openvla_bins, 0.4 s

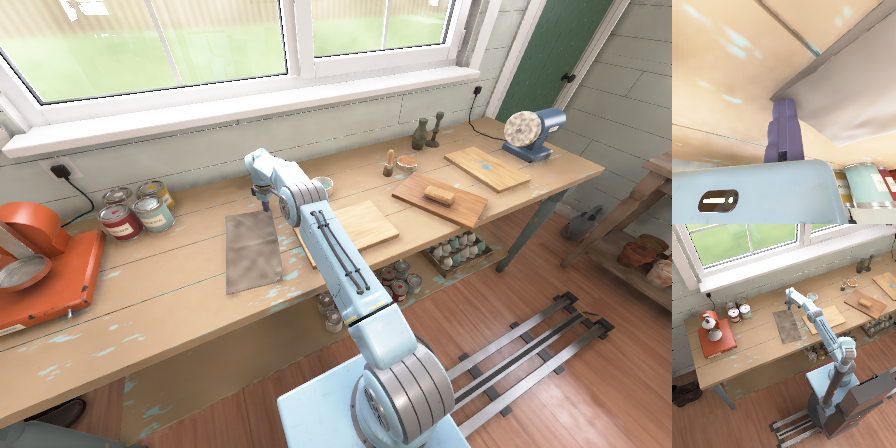R -265 -62 961, -10 70 71, -25 67 -70, 0. Base. Camera 1526, 0 -71 -70

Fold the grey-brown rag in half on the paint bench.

128 130 129 128 128 128 0 128 128 128
